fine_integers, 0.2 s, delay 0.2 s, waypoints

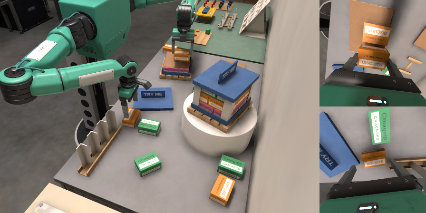R 394 -345 84, 1 0 -100, 13 -99 0, 106. L 486 87 160, 0 0 -100, 97 23 0, 84. Base. Camera 812 -1029 778, -29 70 -66, 92 38 0
39378,-34475,8442,31325,2006,114,10634,48577,8698,16001,19431,24663,-53,8421,0,0,0

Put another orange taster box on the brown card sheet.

39395,-34770,7959,31295,1966,97,10634,48597,8725,15993,19598,24506,-82,7568,-22,-59,-2
